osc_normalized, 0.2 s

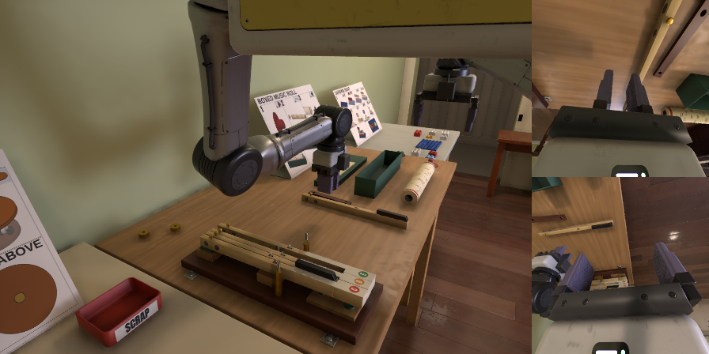R 517 24 271, 0 0 -100, 0 -100 0, 94. L 438 258 90, 0 1 -100, 100 -3 0, 24. Camera -351 -65 455, 78 51 -37, 54 -84 -1

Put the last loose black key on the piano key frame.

[0.000, 0.000, 0.000, 0.000, 0.000, 0.000, -1.00, 0.167, -0.019, -0.059, 0.000, 0.000, 0.000, 0.49]
